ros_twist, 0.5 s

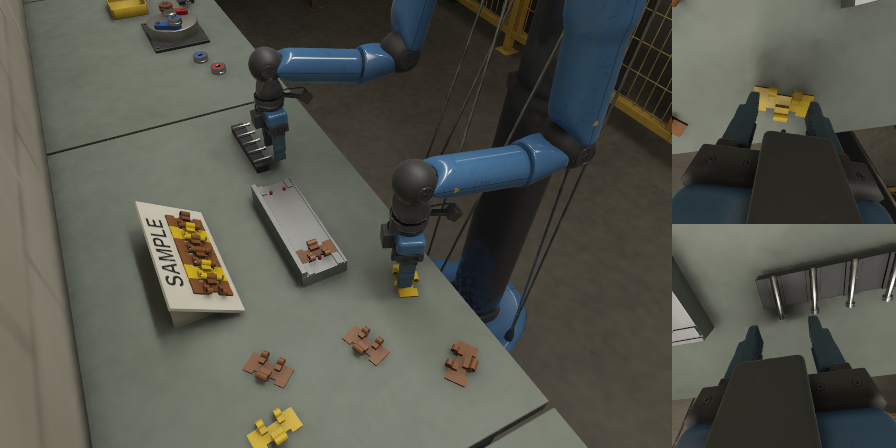R 452 -234 47, 0 0 -100, 10 -99 0, 58. L 325 223 42, 0 0 -100, -28 -96 0, 58. Base. Camera 667 756 797, -25 -65 -71, -94 35 0

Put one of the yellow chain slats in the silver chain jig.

right_twist: {linear: {x: 0.000, y: 0.000, z: 0.000}, angular: {x: 0.00, y: 0.00, z: 0.00}}
right_gripper: {position: 0.058}
left_twist: {linear: {x: 0.000, y: -0.001, z: -0.043}, angular: {x: -0.01, y: -0.02, z: 0.00}}
left_gripper: {position: 0.058}
cmd_vel: {linear: {x: 0.000, y: 0.000}, angular: {z: 0.000}}
